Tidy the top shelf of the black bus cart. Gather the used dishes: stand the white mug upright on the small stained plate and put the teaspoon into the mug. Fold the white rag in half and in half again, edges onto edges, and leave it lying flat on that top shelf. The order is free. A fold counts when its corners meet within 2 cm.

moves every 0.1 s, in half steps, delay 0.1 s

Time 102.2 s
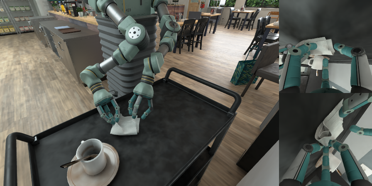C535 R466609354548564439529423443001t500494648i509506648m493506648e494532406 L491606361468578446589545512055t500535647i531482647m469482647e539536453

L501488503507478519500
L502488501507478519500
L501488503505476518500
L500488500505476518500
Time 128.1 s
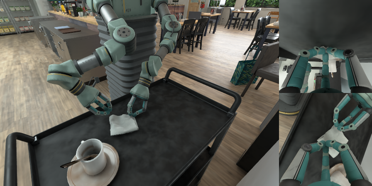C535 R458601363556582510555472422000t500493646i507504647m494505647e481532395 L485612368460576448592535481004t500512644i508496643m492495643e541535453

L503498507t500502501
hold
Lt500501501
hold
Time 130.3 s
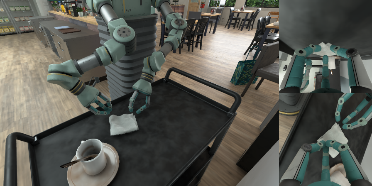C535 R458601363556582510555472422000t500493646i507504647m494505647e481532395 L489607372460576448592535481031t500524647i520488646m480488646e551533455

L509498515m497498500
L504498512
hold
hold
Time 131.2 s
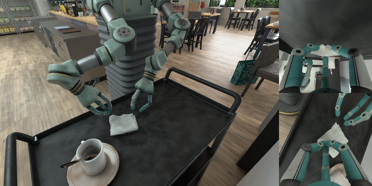C535 R458601363556582510555472422000t500493646i507504647m494505647e481532395 L490607374459576449591535479034t500524647i522487646m478487647e552533455

L485498483500520500500t500495500i496502500m504503500e463486477
L484498480498518499500i496502500m504502500e458498483
L485498483498520499500t500498500i496502500m503502500e454508487
L485498486499518502500t500497499i497502499m504502499e452512494
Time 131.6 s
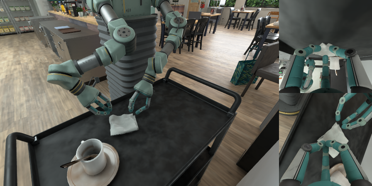C535 R458601363556582510555472422000t500493646i507504647m494505647e481532395 L487608370454576454588535468025t500519647i518489646m483490647e546531452

L489502491499514502500t500500499i499501500m501500500
L492508497499508502500t500501500
L494512501t500501501
L500512504m499500500
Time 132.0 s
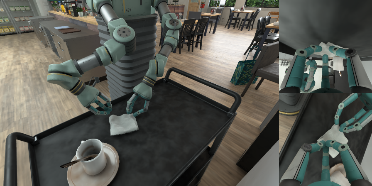C535 R458601363556582510555472422000t500493646i507504647m494505647e481532395 L485609368450575458586536462023t500520646i517490646m484490646e540533452

L499512506
L500508504
L499504506
Lt500503501
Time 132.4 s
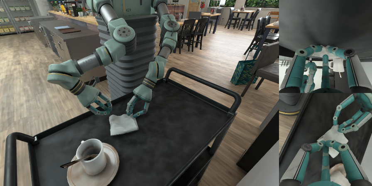C535 R458601363556582510555472422000t500493646i507504647m494505647e481532395 L486611367450575457586535462021t500516646i517490646m483490646e538535452

Lt500504501
Lt500505501
Lt500505502
Lt500501501i498502499m502501499
L500502507t500497499i494504497m507504497
Ri495498497 L501502506t500493497i489507494m512507494
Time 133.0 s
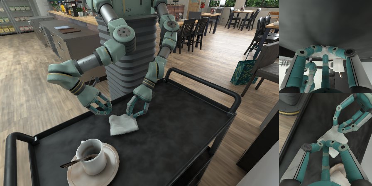C535 R458601363556582510555472422000t500493646i507504647m494505647e481532395 L486611367450575457586535462017t500515645i515492645m485491645e538535452

L501500506t500491496i487508493m514508493
L504498505
L504496505t500500501i499500501m500500501
L505496503i501499502m498498502
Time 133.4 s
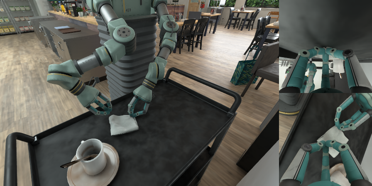C535 R458601363556582510555472422000t500493646i507504647m494505647e481532395 L486612367450575457586536462001t500510643i507496642m494497641e537535452

Lt500501501
L502496504
Lt500501501m498499501
Lt500502502i501500501
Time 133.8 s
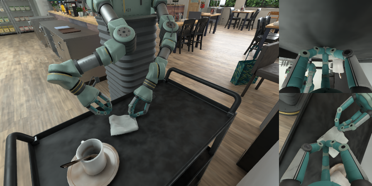C535 R458601363556582510555472422000t500493646i507504647m494505647e481532395 L486612367450575457586536462004t500510643i508495644m492495643e537535452

L501496506i502500501m498499502
hold
Li501500501
Lt500502501
L501494506
L501492506t500503502i502499501m499500501
L501488506
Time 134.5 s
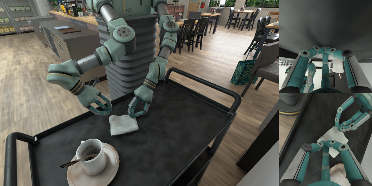C535 R458601363556582510555472422000t500493646i507504647m494505647e481532395 L487612367450575457586536463006t500511644i509494645m490494645e537535452

L500484504i502499501m499499501
L499484506t500502501i502499501m499499500
L499482506t500503501i503498501m497498500
L500482507t500508501i507496501m493496501
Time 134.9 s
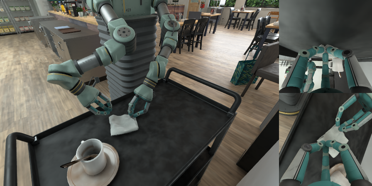C535 R458601363556582510555472422000t500493646i507504647m494505647e481532395 L486610367450575457586536463011t500514646i512493646m489493646e539534452

L505482508t500508501i507496501m492496501
L509482513t500508500i507496501m493496501
L514484518t500506500i506497500m494497500
L519486522t500506500i506497500m494497500
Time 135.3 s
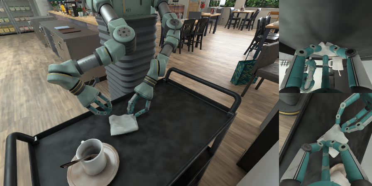C535 R458601363556582510555472422000t500493646i507504647m494505647e481532395 L488608368450575457586536463030t500523647i520488647m480489647e543532452

L522490525t500505500
L520492524t500505500i505497500m495497500
L518494521i503498500m497498500
L511494516
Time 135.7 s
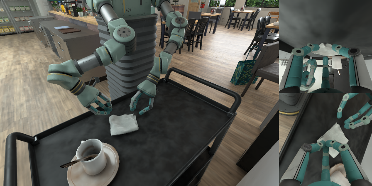C535 R458601363556582510555472422000t500493646i507504647m494505647e481532395 L491607371450575457586536462042t500529647i525485647m475486647e550531453

hold
L500496507
hold
Ri494498498
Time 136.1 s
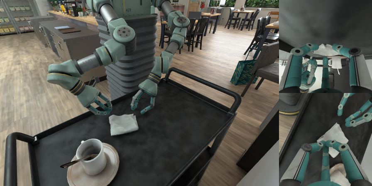C535 R458601363556582510555472422000t500493646i507504647m494505647e481532395 L492607372450575457586536463044t500530647i526485647m474485647e551531453

hold
R496486502t500496501i500501500m499501500 L504486509501500498500t500508500i507496500m493496500
R491472504499498502500t500470507i526516507m473516507 L510470518502500497500t500516500i514492500m486492500
R481450504499498506500t500441505i553532505m448530505 L521448527506500494500t500523500i520488500m480488500
R472432506497498508500t500432498i557533500m444532500 L530430538507498493500t500526500i523487500m477487500
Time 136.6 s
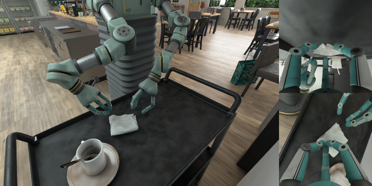C535 R457599363556582510556472422030t500476651i519512652m481512652e481529393 L493604373451576458586535463064t500541647i534480647m466480647e556526453

R467418508498498511500i543524492m456525492 L535416546508498491500t500525500i524486500m476486500
R465410506498498511500t500477493m477513492 L539410551508498491500t500527499i524486499m476486499
R464408508497498512500t500493497m490505495 L538406552511498490500t500517500i519489499m481489499
R462408507497498512500 L538406552511498490500t500509500i511494499
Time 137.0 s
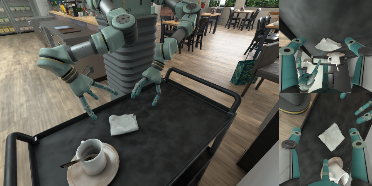C535 R451585364550586510558474423142t500417647i570541648m430541648e483516388 L500591380456581461588532465132t500575647i564463647m436463647e568510453

R462408507497498512500i501500499 L538406552511498490500t500505500
R462408507497498512500t500501500 L539406551511498490500t500505499
R464410508498498511500i499499500m501499500 L538408548511498490500t500502499
R465414506498498511500m501499500e495456490 L535414546511498490500e529414518
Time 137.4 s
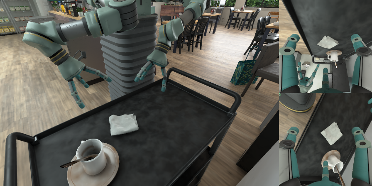C535 R445570365544590508561477424142t500417646i571542647m428542647e483502385 L507575389462586466591528469142t500583647i571459646m428459647e576493456

R470426507499498509500t500501500e496444491 L530426542510498492500t500499500e523424519
R476440504497498508500e499454494 L525440535
R485460505e502456497 L516460524505500496500
R492478505 L509478513
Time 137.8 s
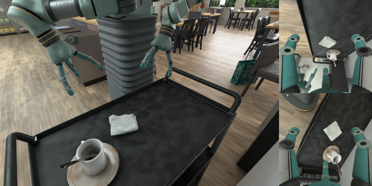C535 R439558366539592507563480425142t500418646i571541647m429541647e482493383 L513563395466589469592526471142t500582646i571459646m429459647e580481459

L503490507
R501496503502500501500
hold
R501496503
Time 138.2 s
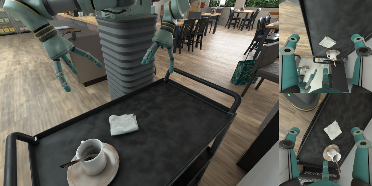C535 R439556366538592508563480425142t500418646i571541647m429541647e482492383 L513561396467590470593525472142t500582646i571459646m429459647e580480459

L500498504
hold
hold
L499500502
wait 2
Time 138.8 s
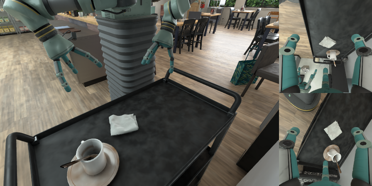C535 R439556366538592508563481425142t500418646i571541647m429541647e482492383 L513561396467589470593525472142t500582646i571459646m429459647e580480459

hold
hold
hold
hold
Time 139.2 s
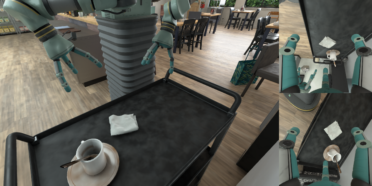C535 R439556366538592508563481425142t500418646i571541647m429541647e482492383 L513561396467589470593525472142t500582646i571459646m429459647e580480459

hold
hold
hold
hold
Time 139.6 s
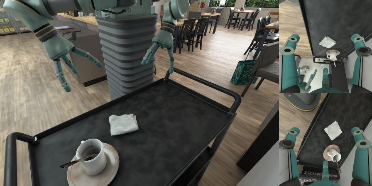C535 R439556366538592508563481425142t500418646i571541647m429541647e482492383 L513561396467589470593525472142t500582646i571459646m429459647e580480459

done
